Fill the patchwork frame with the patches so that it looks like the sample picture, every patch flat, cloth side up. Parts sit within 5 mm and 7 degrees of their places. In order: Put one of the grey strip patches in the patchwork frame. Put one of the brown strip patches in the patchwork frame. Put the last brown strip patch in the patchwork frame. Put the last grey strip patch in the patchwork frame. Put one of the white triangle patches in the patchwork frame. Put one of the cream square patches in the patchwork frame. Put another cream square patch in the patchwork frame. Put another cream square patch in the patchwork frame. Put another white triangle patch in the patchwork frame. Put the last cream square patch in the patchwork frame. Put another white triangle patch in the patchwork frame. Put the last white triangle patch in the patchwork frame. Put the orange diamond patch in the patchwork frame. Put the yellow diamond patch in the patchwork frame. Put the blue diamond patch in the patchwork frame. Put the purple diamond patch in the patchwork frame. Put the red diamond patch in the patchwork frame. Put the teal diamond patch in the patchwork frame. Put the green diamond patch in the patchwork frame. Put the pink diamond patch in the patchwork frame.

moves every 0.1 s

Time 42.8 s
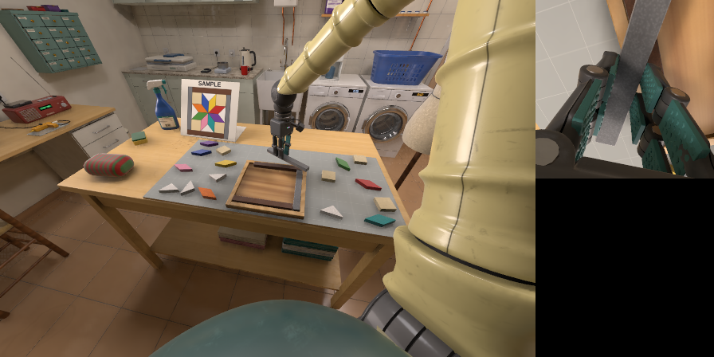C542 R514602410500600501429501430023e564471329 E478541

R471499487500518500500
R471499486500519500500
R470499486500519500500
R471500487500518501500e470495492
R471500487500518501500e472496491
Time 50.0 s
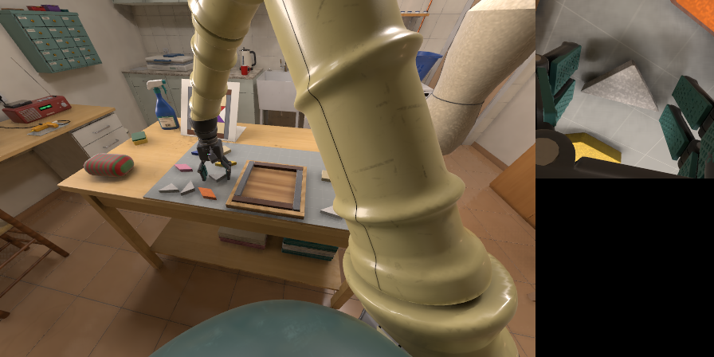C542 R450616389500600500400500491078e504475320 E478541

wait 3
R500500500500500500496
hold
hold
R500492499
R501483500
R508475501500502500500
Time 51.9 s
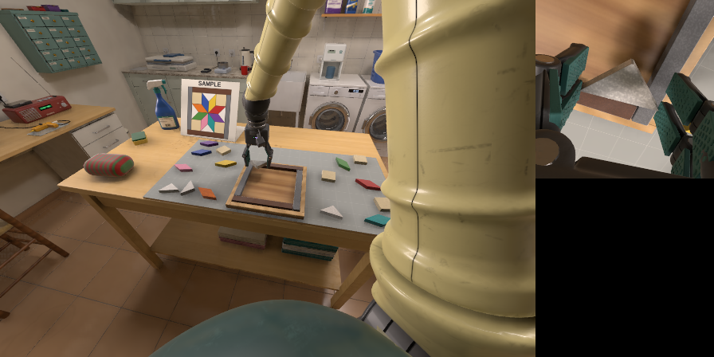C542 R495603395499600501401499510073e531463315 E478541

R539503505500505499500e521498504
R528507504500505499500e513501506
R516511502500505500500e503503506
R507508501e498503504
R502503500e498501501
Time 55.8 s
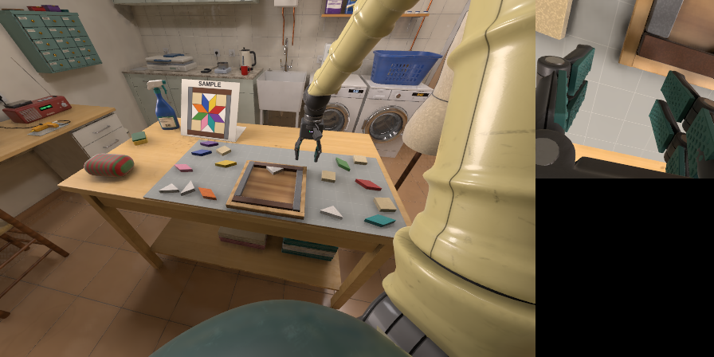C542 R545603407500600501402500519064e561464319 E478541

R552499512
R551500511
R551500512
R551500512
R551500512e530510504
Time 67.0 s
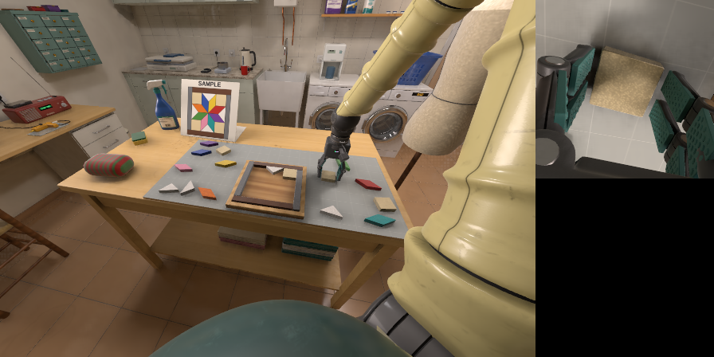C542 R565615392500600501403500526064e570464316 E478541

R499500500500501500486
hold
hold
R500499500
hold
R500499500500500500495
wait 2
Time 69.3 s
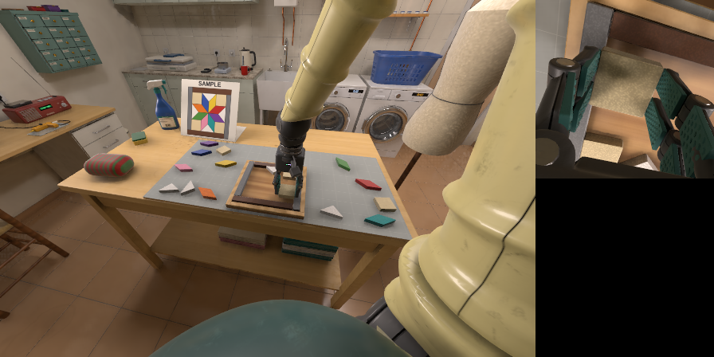C542 R518606359501600501402501519054e543452290 E478541

hold
R499500499
hold
hold
hold
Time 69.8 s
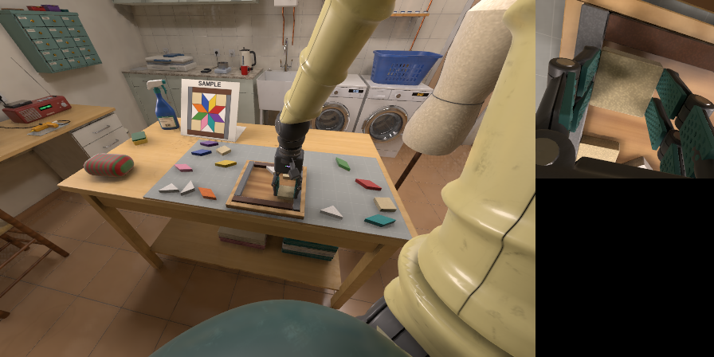C542 R518606359500600501402500519054e543452290 E478541

R500502499
R500504499499499501500
R500506499
R500506500
R500505499
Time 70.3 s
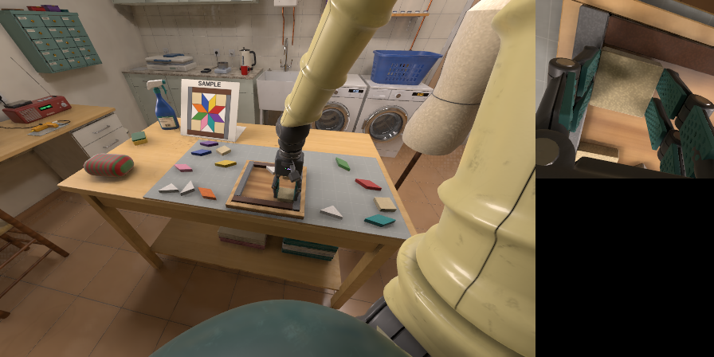C542 R518609359499600500402499518054e543453293 E478541

R500504498
R501505498
R501505499
R500503499
hold
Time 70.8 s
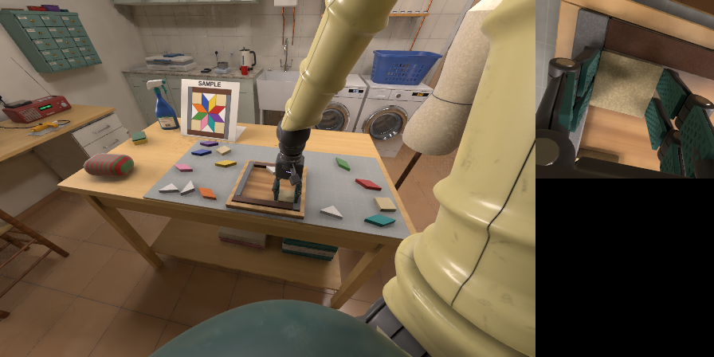C542 R518611358499600500402499518054e543454295 E478541

hold
R499500499500501500514
R500500500500500500506
R500500500
hold
hold
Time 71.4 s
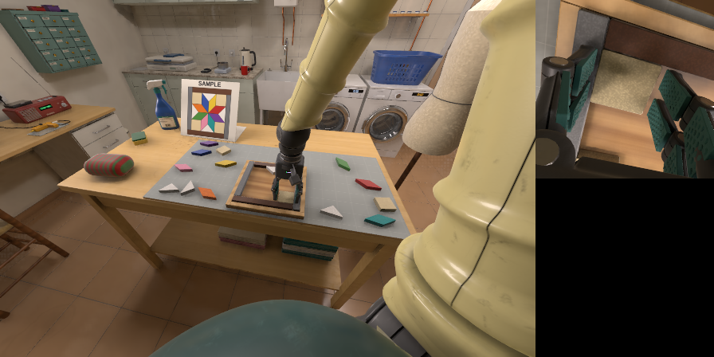C542 R518611358499600500402499518060e542454295 E478541

hold
R501490500
R505481499500500500504
R515482498500499500500e509494481
R525489498e482496479
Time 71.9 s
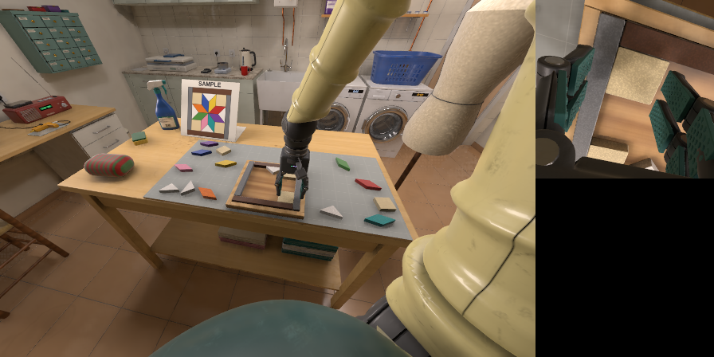C542 R523605358499600500401499517064e545452289 E478541

R532493499500498499500e460498478
R539495498500498499500e468500485
R547498497500498500500e488500495
R552501498500498500500e502500501
R552501498500497499500e508500503
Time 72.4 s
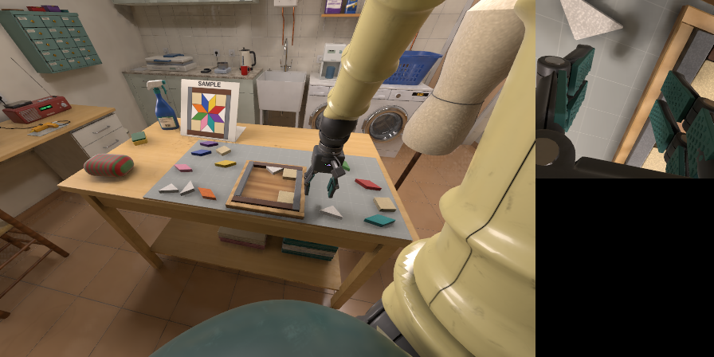C542 R547603357498600500401498513064e536451283 E478541

R549500497e511500504
R549499497500498498500e514500506
R551500497500497499500e516500507
R551501497e517501508
R551500497500498498500e518502508
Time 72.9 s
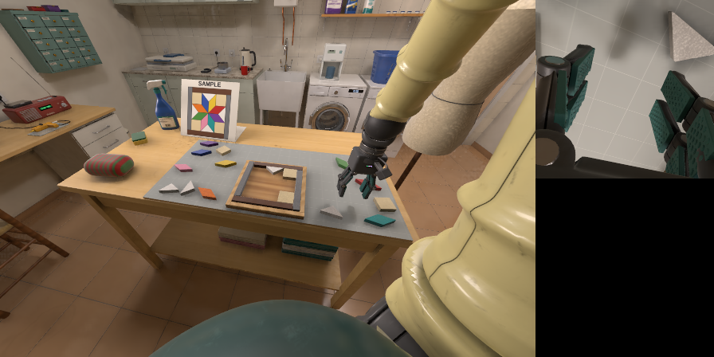C542 R575603356499600501400498509064e548451286 E478541

R550500498500497498500e519502508
R550501498e521503509
R548503498500498499500e519504512
R543507498500498499500e510505519
R534511498500498498500e503507525
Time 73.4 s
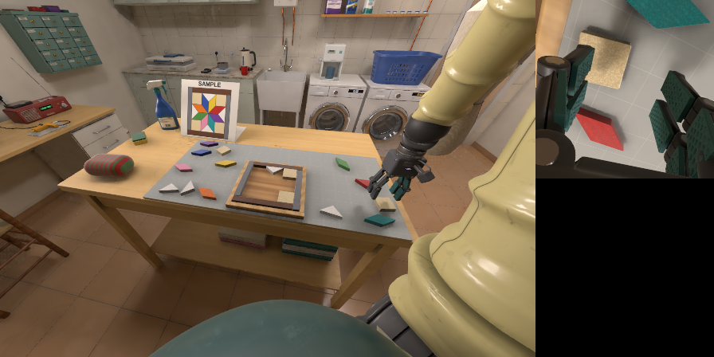C542 R600605355499600501400499505064e559452291 E478541

R521515499500497498500e499508526
R510514500e497508521
R504508500e497505511
hold
hold
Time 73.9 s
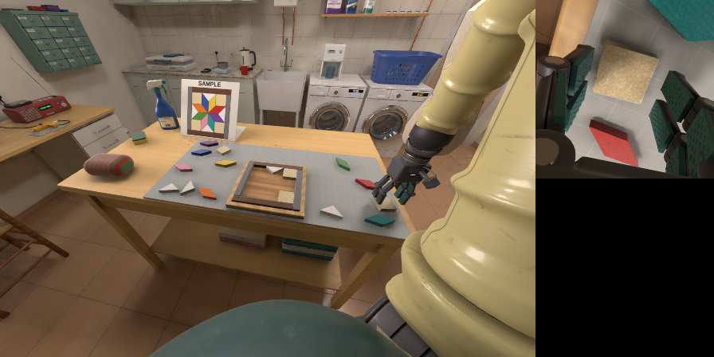C542 R605610354500600501400500502064e559455299 E478541

hold
R500507500
R500513499
R501513499
R500508500
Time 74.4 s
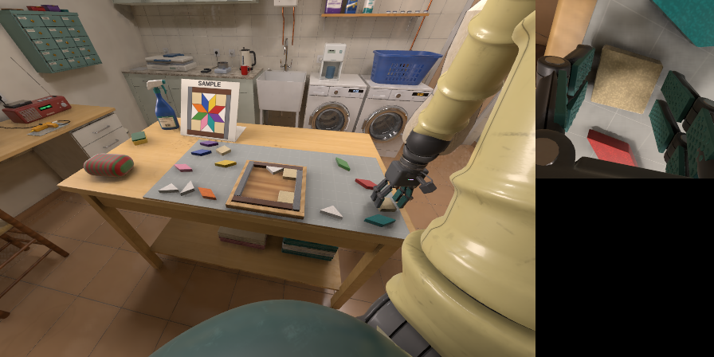C542 R605615354500600501400500502064e562456302 E478541

R499503500
hold
hold
R500500499499500500486
hold
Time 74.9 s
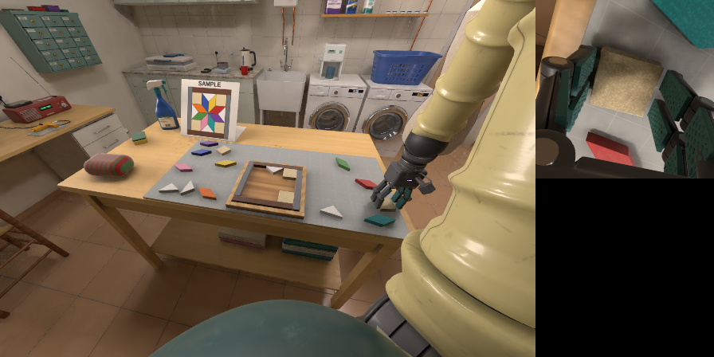C542 R605615354500600500400500502054e562457304 E478541

hold
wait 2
R500499500501500500495
hold
hold
R499500500
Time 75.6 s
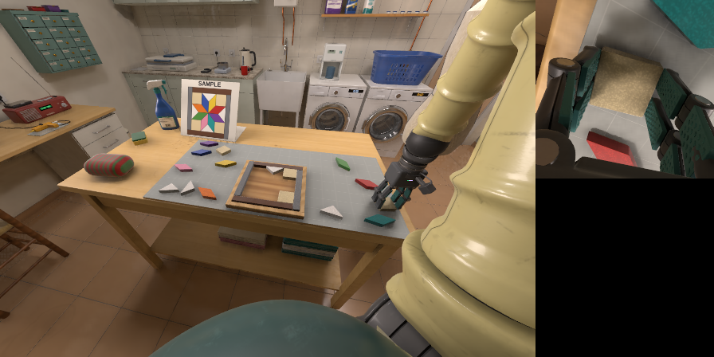C542 R605615354500600501400500502054e563457303 E478541

hold
hold
R499500500
hold
hold
R499491500
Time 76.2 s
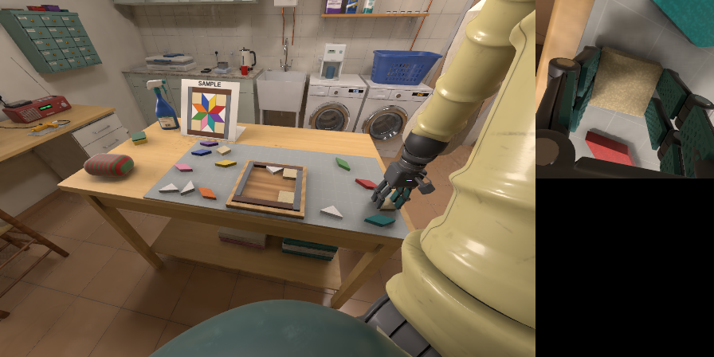C542 R605615354500600501400500502054e562457303 E478541

R498481500500499500500
R491472500500494500500e469492485
R480470501500489500500e454494486
R466476504499486499500e444498489
R455484504499485500500e438503493
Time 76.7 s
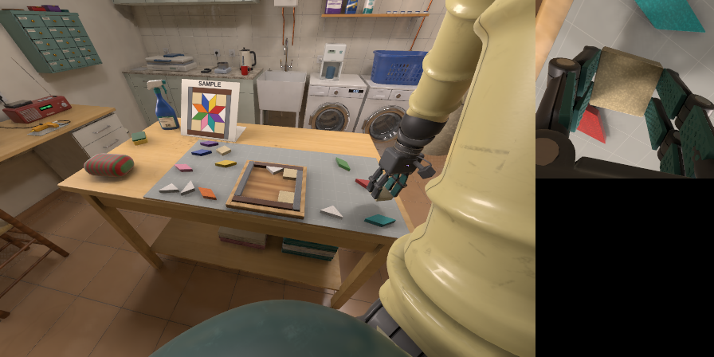C542 R594602355501600500401501485054e543454296 E478541

R449493504500484501500e445504493
R447498505500484501500e464502488
R449500505500485501500e478499484
R449500504500485501500e484499483
R448500504500484501500e485499483
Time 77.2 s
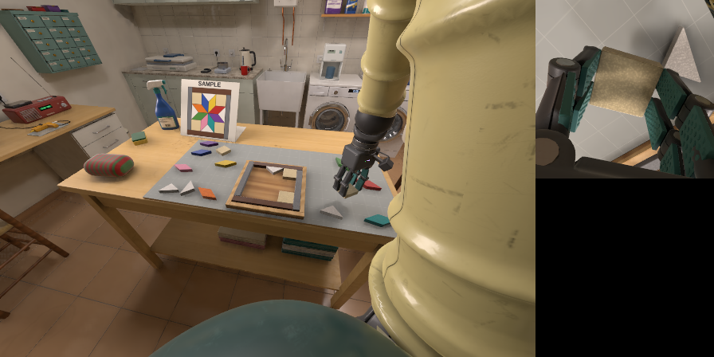C542 R565601358502600500410502457054e521455289 E478541

R447500505500484502500e486500484
R448500505500485502500e495498485
R448500505500485501500e498497487
R448500505500484501500e495498489
R447500505500484502500e491501491
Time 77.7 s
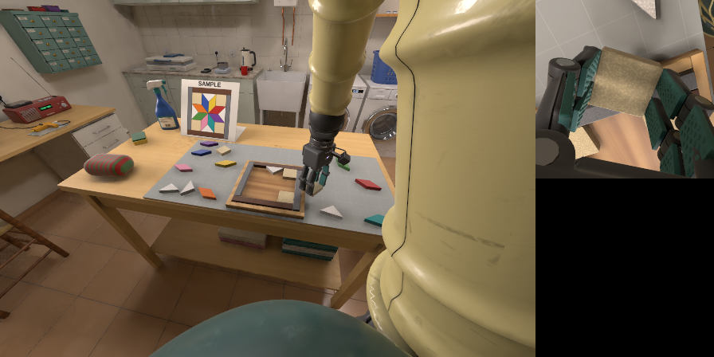C542 R537601360501600500427501432054e514456281 E478541

R447500505500485502500
R448499505500485502500
R448500505500485501500e501499499
R448500505500485501500e507498503
R448500506500484502500e511497507
